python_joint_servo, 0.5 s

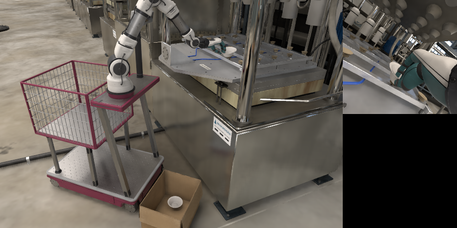R joints -38 24 6 117 2 -38 -4, 769 383 1049, 46 43 -78, 57 53 63, 3, tips 16 36 124, 21 57 126, 4 52 125, -12 51 122. Camera 1122 -1375 1537, -33 81 -48, 93 37 0
arm.servo_j([-0.669, 0.424, 0.098, 2.049, 0.032, -0.655, -0.063])
arm.gripper.move(0.003)
arm.move_thumb(0.016, 0.036, 0.124)
arm.move_index(0.021, 0.057, 0.126)
arm.move_middle(0.004, 0.052, 0.125)
arm.move_ring(-0.012, 0.051, 0.122)

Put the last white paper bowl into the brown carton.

arm.servo_j([-0.654, 0.332, 0.098, 2.042, 0.032, -0.527, -0.058])
arm.gripper.move(0.000)
arm.move_thumb(0.016, 0.047, 0.120)
arm.move_index(0.020, 0.048, 0.122)
arm.move_middle(0.005, 0.048, 0.124)
arm.move_ring(-0.012, 0.048, 0.121)
